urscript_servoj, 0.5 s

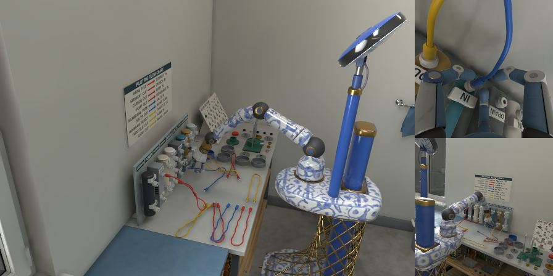R joints 17 60 22 76 -39 23 -77, 735 -35 79, 45 0 -89, -16 98 -8, 35, tips 0 -26 133, 22 13 133, -22 13 132. Torso joints 593. Base. Camera 150 1716 1158, 25 -87 -43, -96 -28 2
servoj([0.2926, 1.0503, 0.3852, 1.3224, -0.6838, 0.4072, -1.3375])
rq_move(193)
set_thumb([0.000, -0.026, 0.133])
set_index([0.022, 0.013, 0.133])
set_middle([-0.022, 0.013, 0.132])
set_torso([0.593])
set_base([0.000, 0.000, 0.0000])

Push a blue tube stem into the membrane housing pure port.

servoj([0.2992, 0.9984, 0.3795, 1.3896, -0.6830, 0.3902, -1.3211])
rq_move(189)
set_thumb([0.000, -0.027, 0.133])
set_index([0.023, 0.013, 0.133])
set_middle([-0.023, 0.013, 0.132])
set_base([0.000, 0.000, 0.0006])
